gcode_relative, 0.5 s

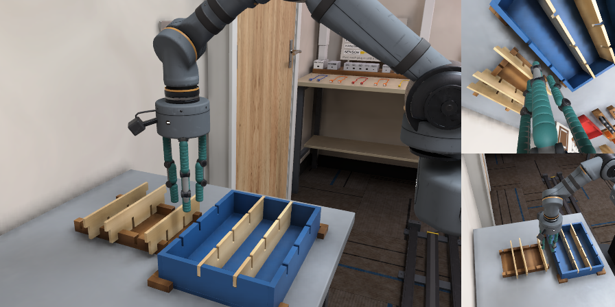R 568 161 98, -1 -1 -100, -100 0 1, 42. Base. Camera 172 799 447, 40 -86 -32, -90 -43 0

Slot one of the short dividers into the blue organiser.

G91 G1 X22.9 Y1.0 Z-4.2 A0.5 B0.3 C0.0 S42.1
